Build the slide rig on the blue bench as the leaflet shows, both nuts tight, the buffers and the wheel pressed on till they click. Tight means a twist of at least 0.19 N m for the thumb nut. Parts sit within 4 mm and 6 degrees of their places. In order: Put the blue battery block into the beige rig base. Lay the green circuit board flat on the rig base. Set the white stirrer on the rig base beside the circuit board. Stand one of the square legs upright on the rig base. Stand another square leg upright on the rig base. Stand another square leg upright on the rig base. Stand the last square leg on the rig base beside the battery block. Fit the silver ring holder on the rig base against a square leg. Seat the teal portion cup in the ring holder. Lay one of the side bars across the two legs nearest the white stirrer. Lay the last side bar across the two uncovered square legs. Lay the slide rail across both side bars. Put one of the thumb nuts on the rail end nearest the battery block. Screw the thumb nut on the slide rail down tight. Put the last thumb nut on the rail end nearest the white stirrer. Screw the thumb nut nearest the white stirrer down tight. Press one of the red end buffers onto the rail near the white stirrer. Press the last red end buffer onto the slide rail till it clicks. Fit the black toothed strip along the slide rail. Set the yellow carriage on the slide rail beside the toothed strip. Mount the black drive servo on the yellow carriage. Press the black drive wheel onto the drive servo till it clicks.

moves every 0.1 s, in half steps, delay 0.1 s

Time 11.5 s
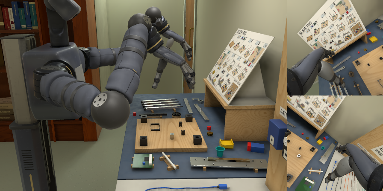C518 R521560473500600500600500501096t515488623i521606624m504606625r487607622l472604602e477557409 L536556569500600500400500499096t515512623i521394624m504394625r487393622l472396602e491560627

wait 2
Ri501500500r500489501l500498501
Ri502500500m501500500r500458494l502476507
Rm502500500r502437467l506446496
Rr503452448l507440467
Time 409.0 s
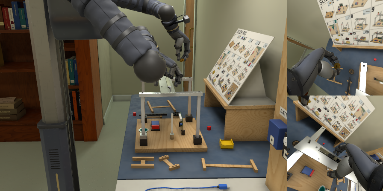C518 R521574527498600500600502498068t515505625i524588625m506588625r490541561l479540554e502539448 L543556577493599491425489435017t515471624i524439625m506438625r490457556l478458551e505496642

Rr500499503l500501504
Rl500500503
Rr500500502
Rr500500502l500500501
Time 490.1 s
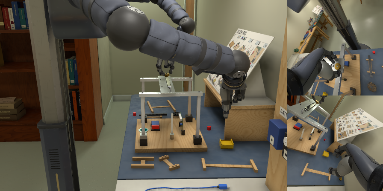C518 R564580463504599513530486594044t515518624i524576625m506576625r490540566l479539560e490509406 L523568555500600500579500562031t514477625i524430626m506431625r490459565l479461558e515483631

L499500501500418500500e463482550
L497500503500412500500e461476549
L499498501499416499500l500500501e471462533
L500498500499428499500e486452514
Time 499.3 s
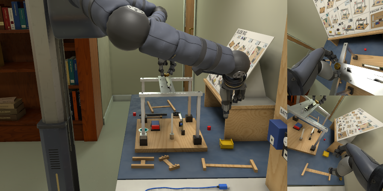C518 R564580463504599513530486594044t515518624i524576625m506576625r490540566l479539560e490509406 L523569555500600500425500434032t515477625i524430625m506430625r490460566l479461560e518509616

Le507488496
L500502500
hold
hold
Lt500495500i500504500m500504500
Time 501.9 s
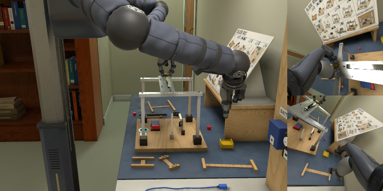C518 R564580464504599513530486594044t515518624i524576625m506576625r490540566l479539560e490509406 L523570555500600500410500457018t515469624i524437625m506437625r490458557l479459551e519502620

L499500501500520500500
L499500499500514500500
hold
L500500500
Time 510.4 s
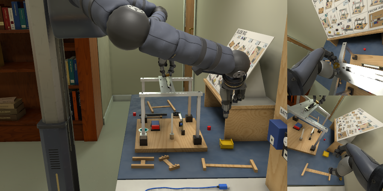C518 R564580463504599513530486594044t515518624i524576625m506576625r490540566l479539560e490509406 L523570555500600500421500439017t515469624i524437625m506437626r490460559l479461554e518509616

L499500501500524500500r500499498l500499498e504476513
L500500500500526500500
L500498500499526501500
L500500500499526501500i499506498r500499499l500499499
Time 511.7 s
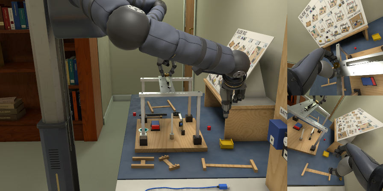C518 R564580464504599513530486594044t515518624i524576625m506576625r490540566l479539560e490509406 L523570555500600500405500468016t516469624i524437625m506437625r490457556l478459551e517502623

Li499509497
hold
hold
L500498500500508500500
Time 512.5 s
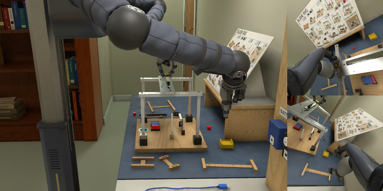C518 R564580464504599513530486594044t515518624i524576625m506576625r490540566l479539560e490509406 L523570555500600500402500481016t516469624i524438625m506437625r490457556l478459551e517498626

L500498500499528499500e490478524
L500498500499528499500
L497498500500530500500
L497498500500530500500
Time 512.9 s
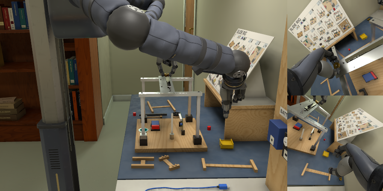C518 R564580464504599513530486594044t515518624i524576625m506576625r490540566l479539560e490509406 L523570555500600500400500503016t516469624i524438625m506437625r490457556l478459551e514494631

L500498500500528500500
L500498500499522501500
L499498499499514501500t497481494
L499498499500508500500
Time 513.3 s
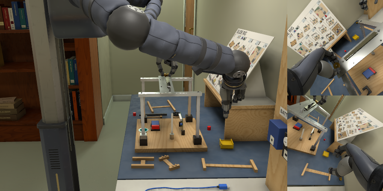C518 R564580464504599513530486594044t515518624i524576625m506576625r490540566l479539560e490509406 L523570555500600500402500521016t517469624i524438625m506438625r490457556l478459551e512491634

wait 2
Lt497478492i498510497m499511495
Lt499469487i497515495m499516493l500500501
Lt499468486i497515494m499517492
Lt499467486i497516494
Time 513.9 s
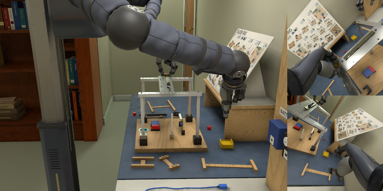C518 R564580464504599513530486594044t515518624i524576625m506576625r490540566l479539560e490509406 L523570555500600500403500523015t516468624i524438625m505438625r490457556l478459551e512490635

hold
hold
L500498500500508500500e500488503
L500498500500514500500
L500498500500516500500
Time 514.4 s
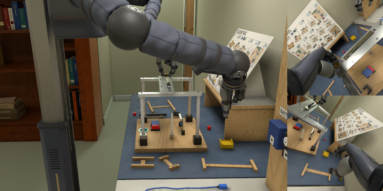C518 R564580464504599513530486594044t515518624i524576625m506576625r490540566l479539560e490509406 L523570555500600500404500528015t515468625i523438625m504438625r490457556l478459551e512489635

L500498500500514500500e489498514
Le490504510
hold
hold
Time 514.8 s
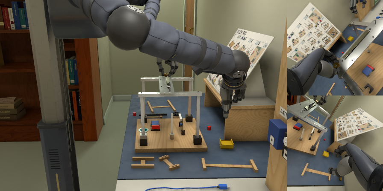C518 R564580464504599513530486594044t515518624i524576625m506576625r490540566l479539560e490509406 L523570555500600500406500533015t516468625i523438625m504438625r490457556l478459551e510489637

hold
L497498500500508500500t498468486l501500500
L497498500500516500500e486500517
L499498501500516500500e482504519
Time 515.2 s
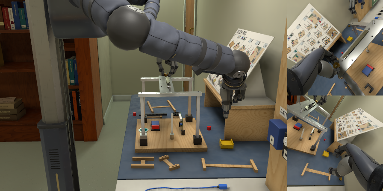C518 R564580464504599513530486594044t515518624i524576625m506576625r490540566l479539560e490509406 L523570555500600500408500538015t515468625i523438625m504438625r490457556l478458551e509489638

L499498501500514500500e485502516
hold
hold
hold
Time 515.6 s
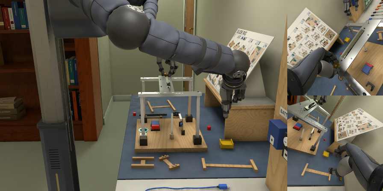C518 R564580464504599513530486594044t515518624i524576625m506576625r490540566l479539560e490509406 L523570555500600500410500544015t515468625i523438625m504438625r490457556l478458551e507489640

L500500500500510500500
L500500500500516500500t497468486
L500498500500516500500
L500498500500514500500
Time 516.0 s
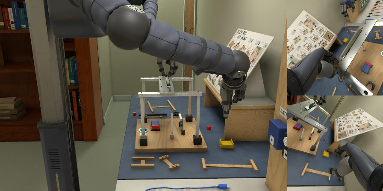C518 R564580464504599513530486594044t515518624i524576625m506576625r490540566l479539560e490509406 L523570555500600501414500551015t515468625i523438625m504438625r490457556l478458551e507488641

hold
hold
L499498499
Lt496468485m501517491
hold
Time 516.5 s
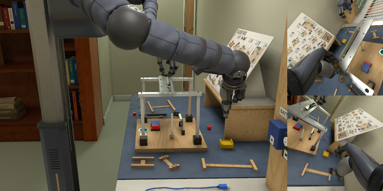C518 R564580464504599513530486594044t515518624i524576625m506576625r490540566l479539560e490509406 L523570555500600501415500553015t515468625i523438625m504438625r490457556l478458551e506487642

hold
hold
hold
L497498497
Lt495468486m501517492
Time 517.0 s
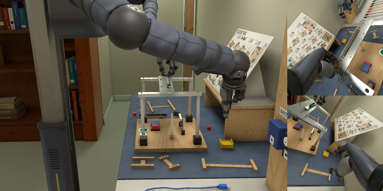C518 R564580464504599513530486594044t515518624i524576625m506576625r490540566l479539560e490509406 L523570555500600501415500553015t515468624i523438625m505438625r490457556l478458551e506487642

L499498499
hold
Lm498516492
L499498499500506500500
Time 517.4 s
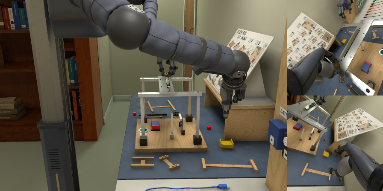C518 R564580464504599513530486594044t515518624i524576625m506576625r490540566l479539560e490509406 L523570555500600500415500553016t514469625i523439625m507437626r490457556l478458551e506487642

L499498499499514499500
L499498501499518499500e486498512
L499498501500516500500m500517492e487500513
L499500499499510501500e492502509
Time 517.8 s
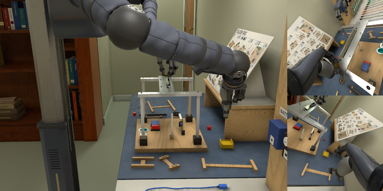C518 R564580464504599513530486594044t515518624i524576625m506576625r490540566l479539560e490509406 L523570555500600500421500561015t514468625i523438625m505438625r490457556l478458551e504487644

Le496500504
L499498499500502500500
hold
Lt499469487
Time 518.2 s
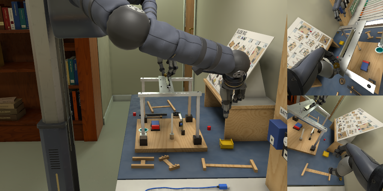C518 R564580464504599513530486594044t515518624i524576625m506576625r490540566l479539560e490509406 L523570555500600500422500562015t514468625i523438625m506438625r490457556l478458551e504487644

Lt498484495i499507498m500508497
Lt499500500i500499500m500499500
Lt499501500i500498500m500498500
Lt499502500i500498500m500497500
Lt499503500i500497500m500497500
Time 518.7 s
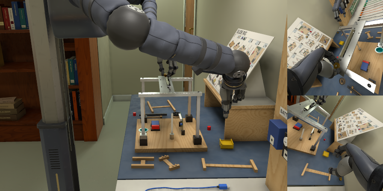C518 R564580464504599513530486594044t515518624i524576625m506576625r490540566l479539560e490509406 L523570555500600500422500563020t514471625i523436625m505435626r490457556l478458551e504487644

Lt500507499i500495500m500495499r500502502l500501501
Lt500505499i500497500r500502504l501503503
Lt501502499i500498500m501498500r500503504l501502505
Lr500501506
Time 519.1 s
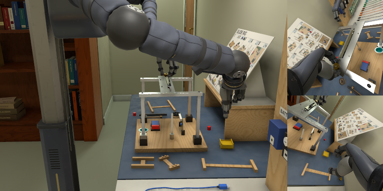C518 R564580464504599513530486594044t515518624i524576625m506576625r490540566l479539560e490509406 L523570555500600500422500563030t514477624i523432625m505430625r490459559l479461553e504487644

Lt501499500
Lm500501500r500499503l500500502
Lr500500502
Lr500500502l500500502
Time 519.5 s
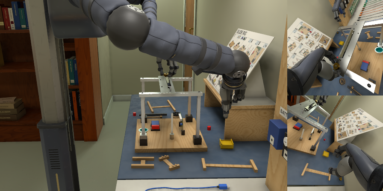C518 R564580464504599513530486594044t515518624i524576625m506576625r490540566l479539560e490509406 L523570555500600500422500563029t515476624i523431625m506431625r490460565l479461558e504487644

Ll500500502
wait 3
L501502501
hold
hold
L500498500i500499500m500499500
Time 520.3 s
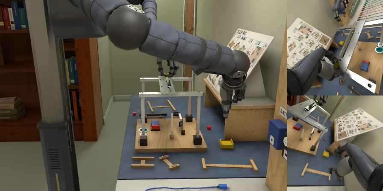C518 R564580464504599513530486594044t515518624i524576625m506576625r490540566l479539560e490509406 L523570555500600500422500563029t515476624i523431625m506431625r490460566l478461559e504487644

L500486500
L501474501t500501500
L499462504500502500500
L497458511500506500500i500499500m500499500
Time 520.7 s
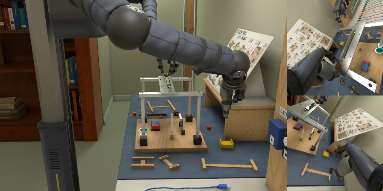C518 R564580464504599513530486594044t515518624i524576625m506576625r490540566l479539560e490509406 L523565555500600500423500563031t515476624i523430625m506430625r490460566l478461559e503483645

L496470530499516499500e457474536
L495488548497526497500t500501500e431482553
L494496558496530499500e420486556
Re500498500 L492496560494530497500e423482545
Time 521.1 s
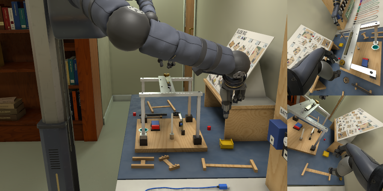C518 R564580463504599513530486594044t515518624i524576625m506576625r490540566l479539560e490509406 L522561564501600498434502575032t515477624i523430625m506429625r490460566l478461559e490479655

L492498560496530496500e430474535
L495498554497530497500e445470525
L498506545496526499500e466474512
L499518538496522499500e479488507
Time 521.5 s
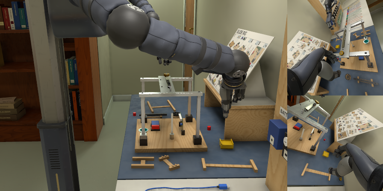C518 R564580464504599513530486594044t515518624i524576625m506576625r490540566l479539560e490509406 L521561576503600494452507587033t515477624i523430625m506429625r490460566l478461559e478473661

L499526535497520497500e482502507
L499530535499520499500e480518509
L501534537497520500500e476536510
Re497502500 L496538538496522499500e473542510
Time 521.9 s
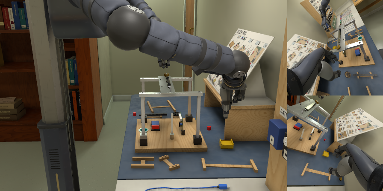C518 R564580464504599513530486594044t515518624i524576625m506576625r490540566l479539560e490509406 L521567584503600491465509593033t515477624i523430625m506429625r490460566l478461559e473477663

L495542540496524499500e476542505
L498540537496522499500e486534503
L498534531496518499500
L499524524497514497500
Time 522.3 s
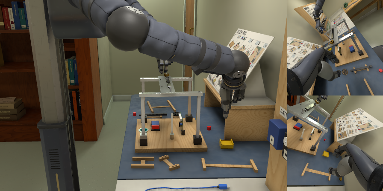C518 R564580464504599513530486594044t515518624i524576625m506576625r490540566l479539560e489510406 L520576591502599487480513597033t515477624i523430625m506429625r490460566l478461559e470485663

L499514516499510499500
L500506508
L497502503500502500500
hold
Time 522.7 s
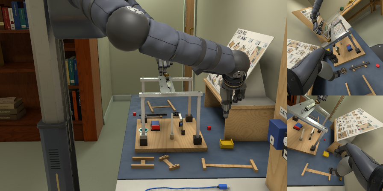C518 R564580464504599513530486594044t515518624i524576625m506576625r490540566l479539560e489509406 L520578594502599486485514598033t515477624i523430625m506429625r490460566l478461559e470485663

L500500500
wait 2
R504498501500508500500
R507496501500516500500t500501500m500499500
R511494503499524501500
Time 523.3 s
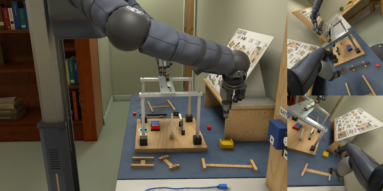C518 R565580464505599513534486593043t515518624i524576625m506576625r490540566l479539560e489509405 L520578594502599486485514598033t515477624i523430625m506429625r490460566l478461559e470485663

R514494503499532501500
R517494503500536503500i500499500
R520492503500536503500i500499500e503478494
R520492503499536501500
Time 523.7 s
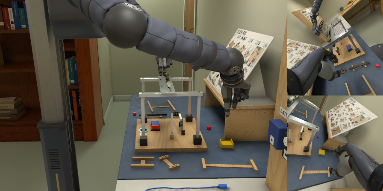C518 R568579464505599511555488583042t515518624i524576625m506575625r490540566l479539560e489506404 L520578594502599486485514598033t515477624i523430625m506429625r490460566l478461559e470485663

R518494501499536501500
R516496501500536503500
R516494501500536503500
R517492503500536503500i500499500
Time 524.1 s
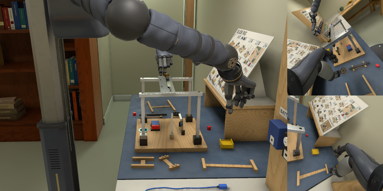C518 R572577464506599509575489565042t515518624i524575625m506575625r490540566l479539560e490503403 L520578594502599486485514598033t515477624i523430625m506429625r490460566l478461559e470485663

R518494504500536503500i500500501
R518494504499538501500t500505500i500498500m500497500r500500499l500500499
R518494501499538501500t500501500i500499500m500499500r499500500l501500500
R520494503500536500500r500500501
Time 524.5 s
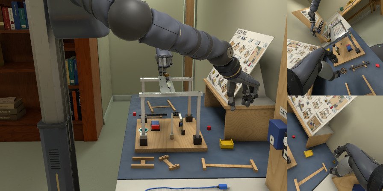C518 R576576465507600507590491542038t515521624i524574626m506574625r490540566l479539559e491505405 L520578594502599486485514598033t515477624i523430625m506429625r490460566l478461559e470485663

R520494503501536501500r500500501
R521496498501538501500
R521498495503536500500
R521498495503536500500e514514517
